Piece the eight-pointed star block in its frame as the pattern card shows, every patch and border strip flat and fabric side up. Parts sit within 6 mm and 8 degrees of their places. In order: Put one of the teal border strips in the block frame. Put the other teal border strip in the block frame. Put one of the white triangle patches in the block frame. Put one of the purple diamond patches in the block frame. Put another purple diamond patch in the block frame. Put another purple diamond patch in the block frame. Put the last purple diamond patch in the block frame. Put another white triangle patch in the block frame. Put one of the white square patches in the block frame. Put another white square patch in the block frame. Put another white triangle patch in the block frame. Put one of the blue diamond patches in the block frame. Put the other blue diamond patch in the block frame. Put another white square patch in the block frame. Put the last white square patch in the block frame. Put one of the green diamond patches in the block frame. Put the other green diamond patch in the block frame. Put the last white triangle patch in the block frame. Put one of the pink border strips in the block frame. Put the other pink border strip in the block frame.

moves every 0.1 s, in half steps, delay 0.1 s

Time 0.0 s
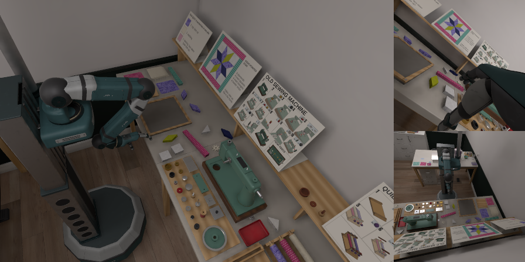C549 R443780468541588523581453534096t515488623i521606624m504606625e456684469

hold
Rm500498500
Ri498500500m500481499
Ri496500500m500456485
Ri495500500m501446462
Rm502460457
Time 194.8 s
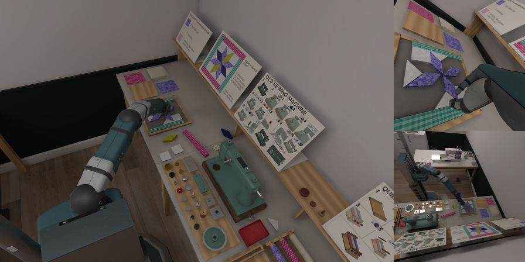C549 R474787529502600502528497596007t515531625i516562625m506544574e446688428

R549454424497488484500t500482500i500518500
R548456424498490481500
R550460425496490482500
R552460425496490482500
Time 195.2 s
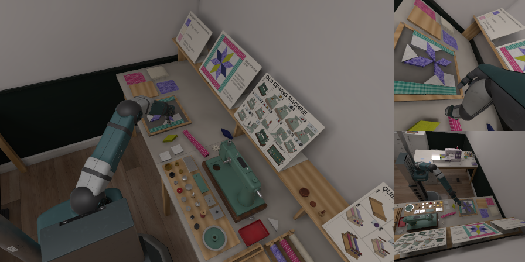C549 R484778513515599502520495598033t515513625i516580625m506544574e450670420

R555460426496490482500
R557458427496492482500
R555456427495492483500
R555454426494492481500
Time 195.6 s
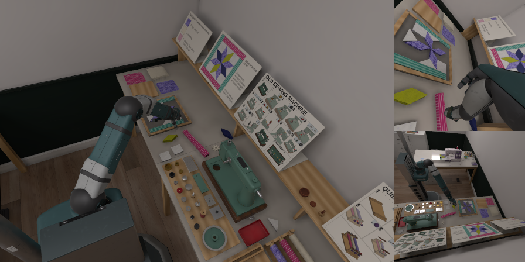C549 R496769498528596502513494599034t515513625i516580625m506544574e452658410

R552454425494492481500
R552454425494494481500
R550456425494494481500
R548460426495494483500
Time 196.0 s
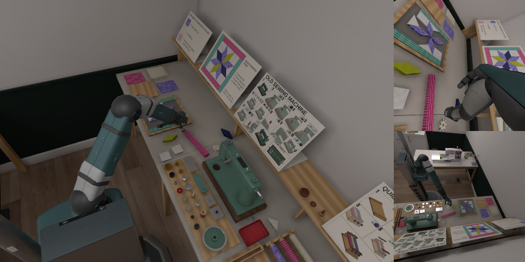C549 R506759482541591500507497600034t515513625i516580625m506544574e453648400

R544464430493496484500
R538472446494498487500
R528480464496498491500
R518490481
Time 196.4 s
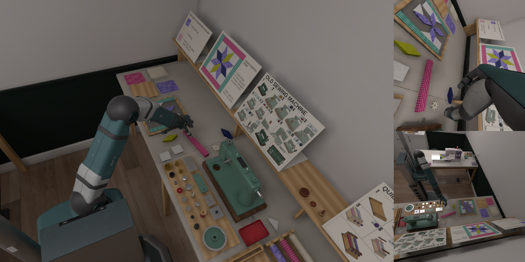C549 R513753471550587498504499600034t515513625i516580625m506544574e453643393

hold
hold
hold
B501500500
B506500499
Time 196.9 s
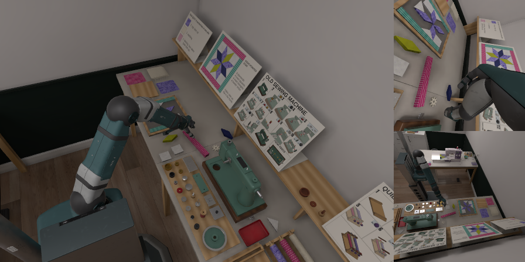C549 R514753470550586498504500600034t515513625i516580625m506544574e453643392

B517500498
B529500497
B541500496
B551500495
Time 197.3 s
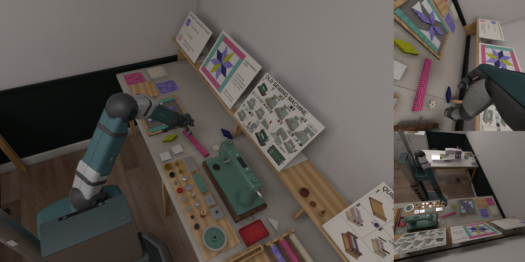C549 R512753477550587498505500600034t515513625i516580625m506544574e449643402

B559500494
B564500494
B567500493
B568499493
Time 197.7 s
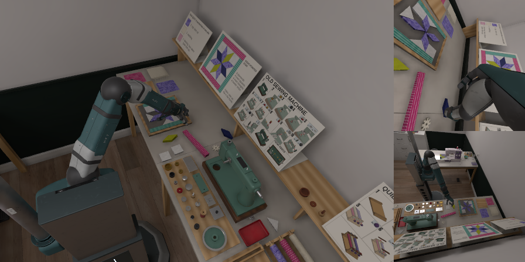C549 R503753499550587497506500600034t515513625i516580625m506544574e439643425

B566499493
B562500495
B555500496
B547500495
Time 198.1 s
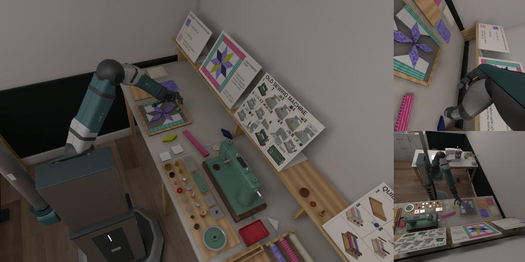C549 R495753522550587496508500600034t515513625i516580625m506544574e430643448

B536500496
B524500498
B511500499
hold
